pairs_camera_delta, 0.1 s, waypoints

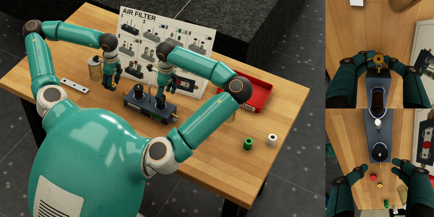R 13 -50 1819, 1 64 77, 50 -67 55, 54, tips 0 -36 146, 12 35 147, -12 35 147. L -205 -101 1957, 1 64 77, 50 -66 55, 15, tips 0 16 144, 12 -17 146, -12 -15 145. Base. Camera 2337, 0 -64 -77

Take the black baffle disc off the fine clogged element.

R: position x=-20 y=-1 z=+19 rotation rx=+0.2 ry=-0.2 rz=+0.1 grip=-18 thumb thumb_x=+0 thumb_y=+13 thumb_z=+0 index index_x=+0 index_y=-12 index_z=+0 middle middle_x=+0 middle_y=-12 middle_z=+0 | L: position x=-4 y=+21 z=+29 rotation rx=+0.2 ry=-0.9 rz=-1.0 grip=-14 thumb thumb_x=+0 thumb_y=-9 thumb_z=-3 index index_x=+0 index_y=+10 index_z=-4 middle middle_x=+0 middle_y=+5 middle_z=-2 | base forward=+0 left=-1 turn_left=+0.1
